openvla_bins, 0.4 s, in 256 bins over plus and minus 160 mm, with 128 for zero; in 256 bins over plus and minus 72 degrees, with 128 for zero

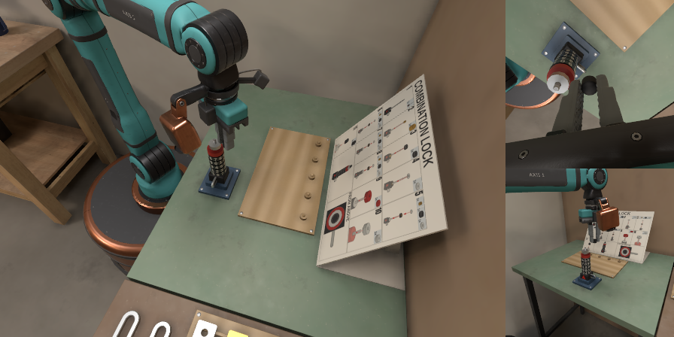R -60 -62 643, 0 63 77, 61 61 -50, 17. Camera 655, 0 -63 -78

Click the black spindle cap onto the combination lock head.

115 120 138 128 128 128 23
